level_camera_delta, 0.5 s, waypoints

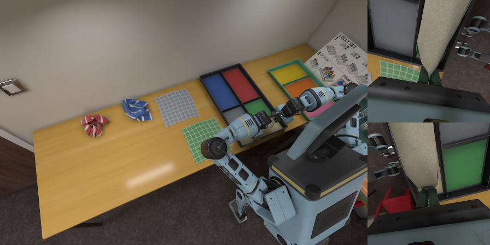R 617 1029 563, -4 99 9, -41 -10 91, 5. L 418 1026 474, -4 99 9, 41 10 -91, 5. Base. Camera 1943, 4 89 46, 100 -4 0

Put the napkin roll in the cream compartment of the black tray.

R500500500 L500499500500500500501 B499494500
